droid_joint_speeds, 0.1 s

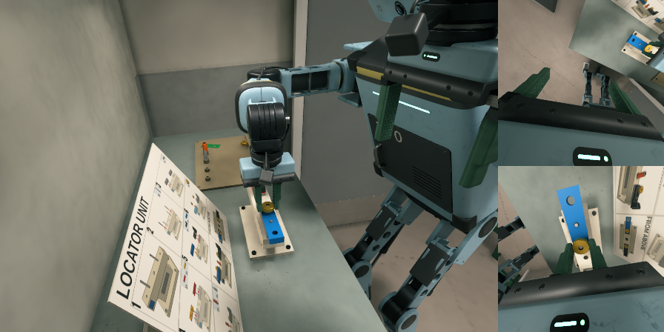R joints 115 8 -87 80 -90 95 -6, 510 13 983, 0 -2 -100, 98 -19 0, 29. L joints 149 51 -89 97 118 -115 52, 432 291 1239, 0 0 -100, 0 -100 0, 110. Torso joints 432. Base. Camera 721 501 1407, -28 -81 -51, -93 36 -5

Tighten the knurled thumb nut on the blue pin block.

[-0.02, 0.00, 0.02, 0.00, -0.01, 0.01, 2.19, 1.00, 0.00, 0.00, 0.00, 0.00, 0.00, 0.00, 0.00, 0.00, 0.000, 0.000, 0.000, 0.00]
